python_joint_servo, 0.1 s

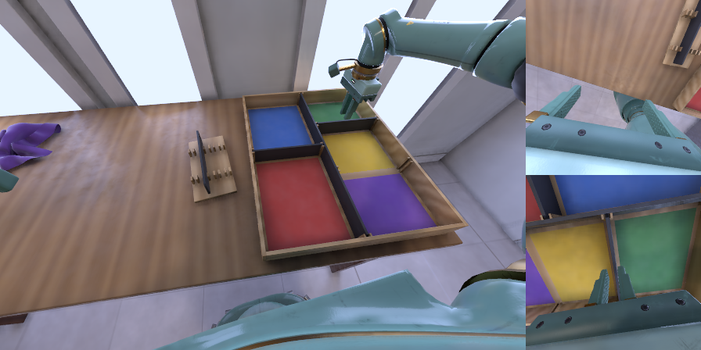R joints 117 49 -113 69 -107 96 -100, 612 -402 91, 0 0 -100, 100 -2 0, 17. L joints 15 133 17 124 162 -93 64, 380 313 277, 0 0 -100, 0 -100 0, 110. Torso joints 208. Base. Head -14 55. Camera 195 -18 449, 56 -14 -82, -24 -97 0
right.servo_j([2.034, 0.857, -1.968, 1.208, -1.867, 1.677, -1.749])
right.gripper.move(0.017)
left.servo_j([0.257, 2.326, 0.290, 2.169, 2.836, -1.627, 1.111])
left.gripper.move(0.110)
torso.move(0.208)
base.move(0.000, 0.000, 0.000)
head.move(-0.245, 0.961)

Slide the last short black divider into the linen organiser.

right.servo_j([2.042, 0.823, -1.957, 1.298, -1.874, 1.673, -1.764])
